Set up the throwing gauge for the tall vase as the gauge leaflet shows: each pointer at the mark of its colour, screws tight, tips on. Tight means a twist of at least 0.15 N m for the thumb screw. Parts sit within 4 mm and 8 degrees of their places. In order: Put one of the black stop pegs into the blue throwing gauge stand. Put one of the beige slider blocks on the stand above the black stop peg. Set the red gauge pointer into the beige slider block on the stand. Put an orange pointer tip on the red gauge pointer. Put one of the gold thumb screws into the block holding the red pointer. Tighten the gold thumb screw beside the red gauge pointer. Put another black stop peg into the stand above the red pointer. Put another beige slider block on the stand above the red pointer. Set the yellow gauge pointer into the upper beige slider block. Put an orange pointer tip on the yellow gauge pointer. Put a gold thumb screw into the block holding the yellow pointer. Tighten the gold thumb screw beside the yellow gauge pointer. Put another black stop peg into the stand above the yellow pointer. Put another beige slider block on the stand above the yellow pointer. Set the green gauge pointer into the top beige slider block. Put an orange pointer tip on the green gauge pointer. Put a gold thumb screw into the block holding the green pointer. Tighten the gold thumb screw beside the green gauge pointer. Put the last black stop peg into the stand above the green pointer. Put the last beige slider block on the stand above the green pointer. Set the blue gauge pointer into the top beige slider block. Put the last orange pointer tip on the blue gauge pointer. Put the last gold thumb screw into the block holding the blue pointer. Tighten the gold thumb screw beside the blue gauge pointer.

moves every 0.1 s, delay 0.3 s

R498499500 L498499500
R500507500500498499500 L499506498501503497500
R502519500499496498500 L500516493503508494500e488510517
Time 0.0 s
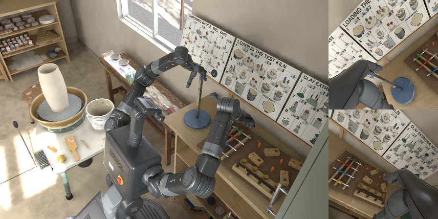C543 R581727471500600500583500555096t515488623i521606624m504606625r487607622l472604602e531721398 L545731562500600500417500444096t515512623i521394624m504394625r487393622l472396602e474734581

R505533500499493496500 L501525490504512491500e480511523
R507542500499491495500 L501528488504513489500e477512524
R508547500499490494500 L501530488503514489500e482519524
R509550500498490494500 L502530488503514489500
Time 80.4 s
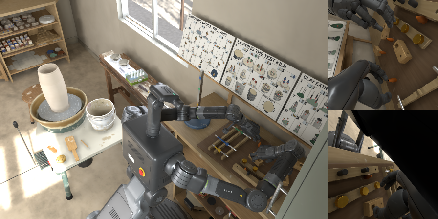C543 R628800484505592539402497519050t515514624i524579625m506579626r490540566l479539559e599787418 L626802528536585537430499571028t515475624i524432625m506431625r490460566l479461560e528787560

hold
hold
hold
L508504500501503499500e502495499
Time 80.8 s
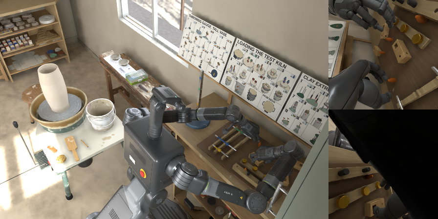C543 R627802484506592539402498519050t515514624i524579625m506579626r490540566l479539559e599790419 L626803527536585537430499571028t515475624i524432625m506431625r490460566l479461560e529790560

L517506500502506497500e505488498
L524507500502508496500e508482495
L527508500502508496500e509479492
L523510500502507496500e508483491
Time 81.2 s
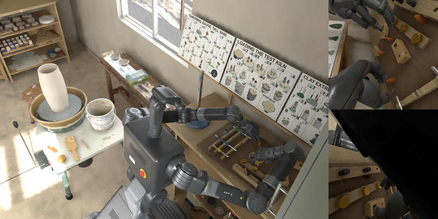C543 R628802484506592539402498519050t515514624i524579625m506579626r490540566l479539559e599790419 L626804527536585537430499571028t515475624i524432625m506431625r490460566l479461560e530789560

L516510501501506497500e505490493
L507506501500504498500e503495496
hold
L499498500
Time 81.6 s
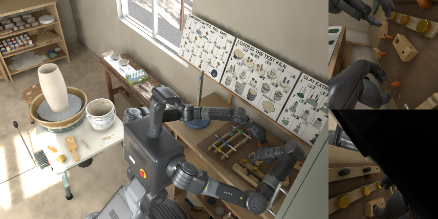C543 R628802484506592539402498519050t515514624i524579625m506579626r490540566l479539559e599790418 L638808527545582536439499579028t515475624i524432625m506431625r490460566l479461560e533782557

hold
hold
L498507499e500500500
L498514499e499500501
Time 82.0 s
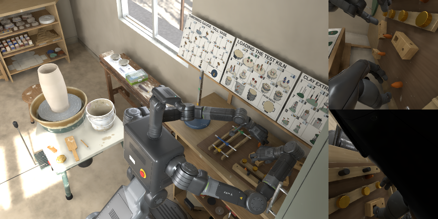C543 R627802484506592539402498519050t515514624i524579625m506579626r490540566l479539559e599790419 L641809527547581534441500581028t515475624i524432625m506431625r490460566l479461560e533781557

L498516500501500499500e499501502
L498513500501500498500e499503501
L498513500e499504501
L498512500501500499500t500496500i500502500m500502500e499502500
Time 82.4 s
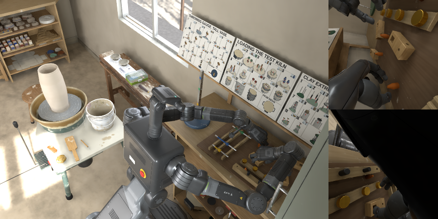C543 R628802484506592539402498519050t515514624i524579625m506579626r490540566l479539559e599790418 L641813527548581534441500581028t515475624i524432625m506431625r490460566l479461560e533781557

L498508500t500494500i500505500m500504500e500499500
Lt500494500m500504500e501496499
Lt500495500i500505500m500505500
L499499501499500500500t500496500i500505500m500504500e502494499
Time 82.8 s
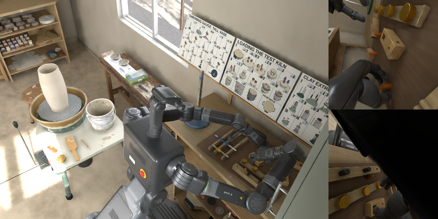C543 R628802484506592539402498519050t515514624i524579625m506579626r490540566l479539559e599790418 L641819527549580536441500581025t515473625i524433625m506432625r490460566l479461560e532782559

Lt500495500i500505500m500505500e502493499
L499499501499500501500t500495500i500505500m500505500
Lt499500500i500505500m500499500e502495498
Li500506500m500499500
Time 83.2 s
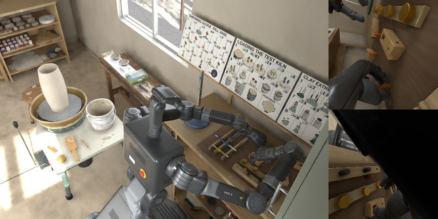C543 R627802484506592539402498519050t515514624i524579625m506579626r490540566l479539559e599790418 L641819527549580535441500581014t515467625i523438625m506438625r490460566l479461560e532780559

Lt500493498i500502499m500503499l500500499
L498499501500500501500t502488496i500502498m500506498r500500497l501500497
L498497501t502489497
L498492500i499503499r500500497l501500497
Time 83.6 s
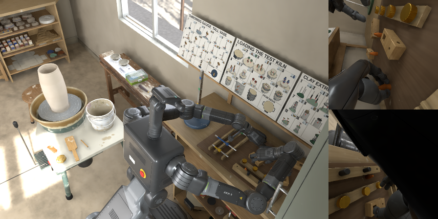C543 R628802484506592539402498519050t515514624i524579626m506579626r490540566l479539559e599790419 L641819527548580534441500581011t514467625i524443626m507438626r490460566l478461560e533778559

L498487499t500493498i499503499r500500497l500500498e502488500
L498483499t500494499m499504499l500500498e502482501
L499479500r500499498l500499498e502482499
L499478501i500502499e501487499
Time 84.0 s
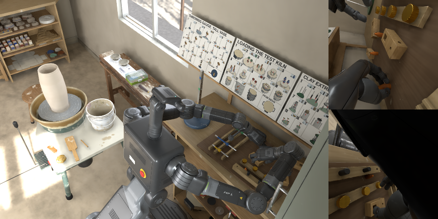C543 R628802484506592539402498519050t515514624i524579626m506579626r490540566l479539559e599790419 L641817527547581534441500581009t516464624i524442625m507439626r490460563l479461556e533777559

L498484500t500493498r500499499e501492499
hold
hold
hold
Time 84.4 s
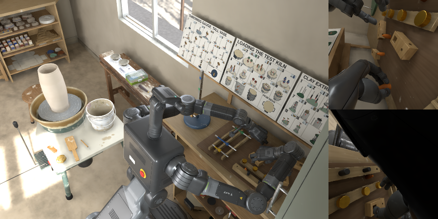C543 R627802484506592539402498519050t515514624i524579625m506579626r490540566l479539559e599790418 L641810527548581535442500581009t516465625i524442625m506439626r490459560l479460554e533770560

L486496500497497502500
L471493500494494505500
R498498501 L458490502492491506500
L450489503491489507500m500505498
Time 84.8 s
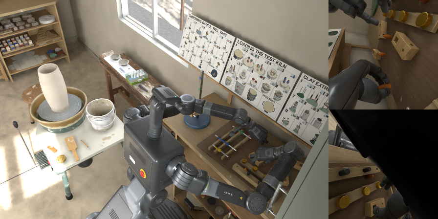C543 R628802484506592539402498519050t515514624i524579625m506579626r490540566l479539559e599790419 L640809527547581534441500581009t516464625i524442625m506439626r490459560l479460554e533769560

L446487504491488508500t500492498i499503500r500499499
L445486505490489508500t500492497r500499498l500499499e475489532
L445486507490489508500i499503499
L445485509491490507500l500499499
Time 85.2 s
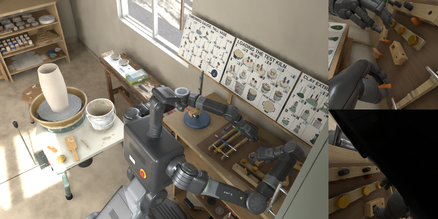C543 R627802484506592539402498519050t515514624i524579626m506579626r490540566l479539559e599790419 L623806527536588530431503572009t516464625i524442625m506439626r490459560l479460554e526767573

L446485511491490506500
L446485512491490506500
L446485514491491506500
L448484516491491506500
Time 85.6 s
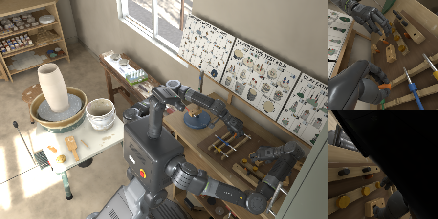C543 R627802484506592539402498519050t515514624i524579625m506579626r490540566l479539559e599790419 L600801530523595523421505561009t516464624i524442625m506439626r490458558l478459553e515763586

L448484519491491506500e458493523
L448483521491491505500
L449483523491492505500
L450484525491492505500
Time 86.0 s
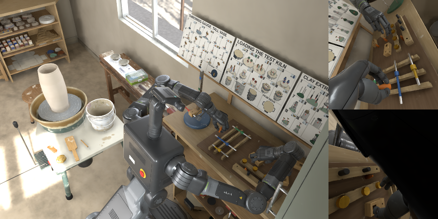C543 R627802484506592539402498519050t515514624i524579625m506579626r490540566l479539559e599790419 L579795536514598513413506549009t516464624i524442625m506439626r490458558l478459553e500762598

L452484527491492505500
L453484530491492505500t499492498m500506497r499499499l500500499
L455484533491492504500e440501506
L457485537490492504500e439501501
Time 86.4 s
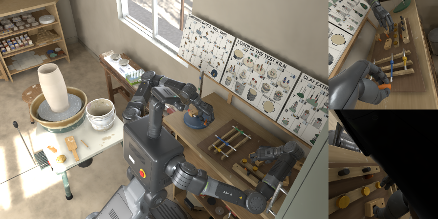C543 R627802484506592539402498519050t515514624i524579625m506579626r490540566l479539559e599790419 L558789546507600502407506537009t516464624i524442625m506439626r490458558l478459553e480761606

L460486541489491505500e441502497
L465487545488490505500
L472490549487490505500
L480493552485490505500
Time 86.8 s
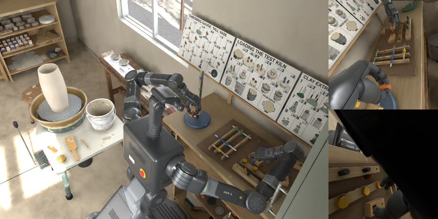C543 R627802484506592539402498519050t515514624i524579625m506579626r490540566l479539559e599790419 L541783560502599489403505525009t515465625i524443625m506440625r489457557l478459552e455761609

L491498552484489504500
L502503549484489503500
L512509543485489502500
L520513539485489501500t500493498i500501500m500504498
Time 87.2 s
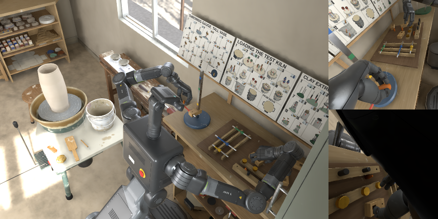C543 R627802484506592539402498519050t515514624i524579626m506579626r490540566l479539559e599790419 L531779579498595470401501510009t515465625i524443625m506440625r489457557l478459552e437763606

L527517534484489500500r500501501l501501501
L531519529484489499500e522508505
L534522523485489498500
L537524519485488497500t500492497i499502499m500505498
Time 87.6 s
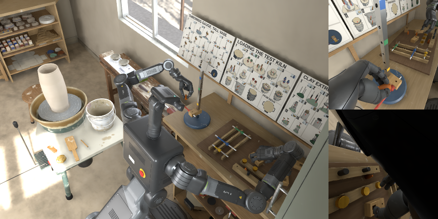C543 R627802484506592539402498519050t515514624i524579625m506579626r490540566l479539559e599790419 L537783596502586449400499494009t515465625i524442625m506440625r489457557l478459552e438766607

L538526513486488496500
L538526510486489495500r500499499l500499500
L533522505488490495500t500492498
L525517502491492495500
